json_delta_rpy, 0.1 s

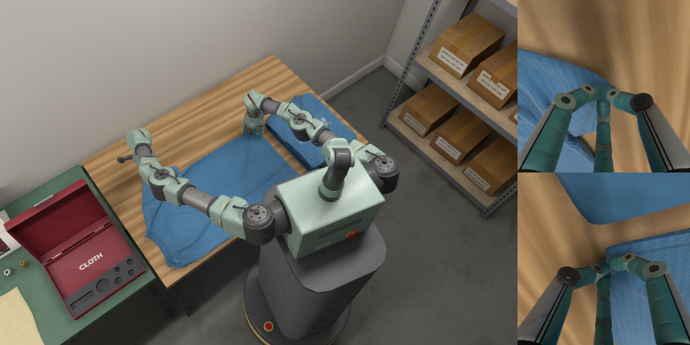R 641 -28 816, 5 -3 -100, -86 50 -6, 5, tips 0 1 144, 13 8 144, -14 8 144. L 624 474 852, 11 5 -99, 89 44 12, 0, tips 0 4 147, 5 -4 146, -11 -7 146. Base. Camera -412 448 2445, 45 -22 -87, -40 -91 2

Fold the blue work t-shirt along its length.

{"right": {"position": {"x": -2.0, "y": -0.3, "z": 3.1}, "rotation": {"roll": 0.2, "pitch": -0.9, "yaw": 0.1}, "grip": 0.17}, "left": {"position": {"x": -2.2, "y": 0.1, "z": 7.3}, "grip": 0.26}}
